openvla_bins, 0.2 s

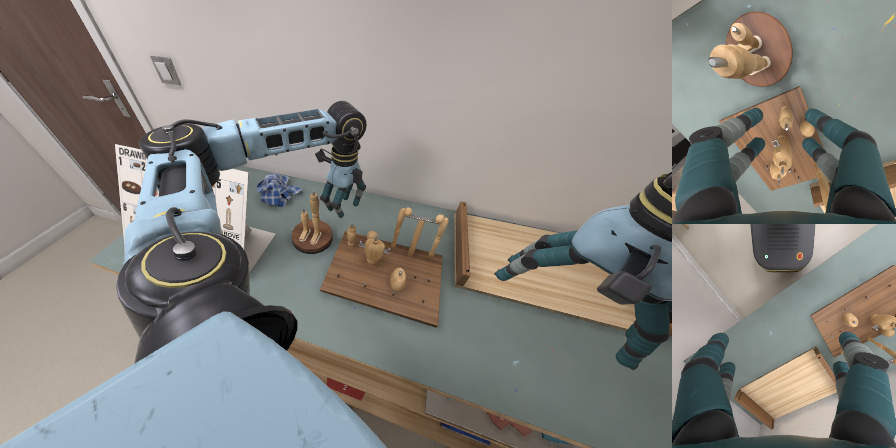R 278 92 304, 0 70 72, -62 -56 55, 112, tips 19 -66 131, 19 66 131, -19 66 131, -19 -66 131. L 20 -53 671, 0 70 72, 68 -53 51, 43, tips 19 30 131, 19 -30 131, -19 -30 131, -19 30 131. Base. Head 52 46. Camera 607, 0 -70 -72

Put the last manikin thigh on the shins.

128 128 128 128 128 128 255 128 128 128 128 128 128 128 128 128 128 128 128 133 136 136 127 146 148 99 128 128 128 128 128 128 128 128 128 128 128 128 128 128 128 128 128
